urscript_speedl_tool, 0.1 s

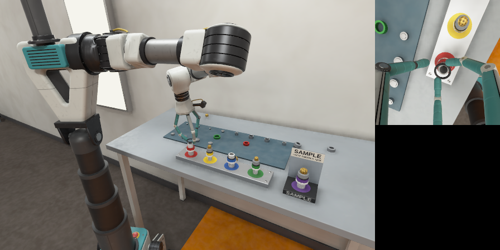R -15 462 843, 12 99 12, -69 17 -70, 37, tips 0 -25 199, 21 12 199, -22 13 199. Base. Camera 561, -3 42 91, 100 8 0

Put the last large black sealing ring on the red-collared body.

speedl(in_tool([0.000, 0.000, 0.000, 0.00, 0.00, 0.00]), a=5)
rq_move(206)
set_thumb([0.000, 0.000, 0.000])
set_index([0.000, 0.000, 0.000])
set_middle([0.000, 0.000, 0.000])
set_base([0.000, 0.000, 0.00])
